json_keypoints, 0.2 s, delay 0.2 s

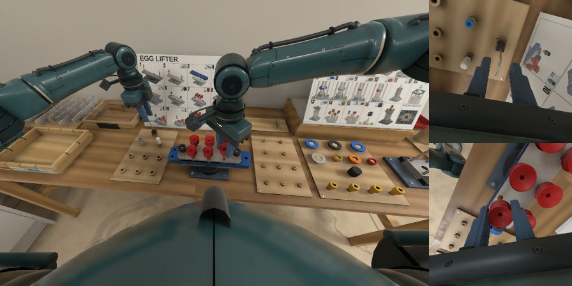R 367 -31 134, 0 0 -100, 77 64 0, 29. L 557 261 106, 0 0 -100, 100 -7 0, 29. Base. Head 0 49. Camera 108 0 456, 66 0 -75, 0 -100 0
{"right": {"points": [366.7, -31.1, 253.7, 348.3, -46.4, 133.5, 385.8, -14.9, 133.8]}, "left": {"points": [556.3, 260.7, 226.5, 581.0, 259.0, 106.5, 532.6, 262.6, 106.4]}, "base": [0.0, 0.0, 0.000], "head": [-0.002, 0.850]}

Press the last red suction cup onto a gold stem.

{"right": {"points": [367.0, -32.1, 248.5, 352.8, -43.5, 128.4, 381.1, -19.8, 128.5]}, "left": {"points": [556.2, 260.7, 226.6, 580.8, 259.0, 106.7, 532.5, 262.6, 106.5]}}
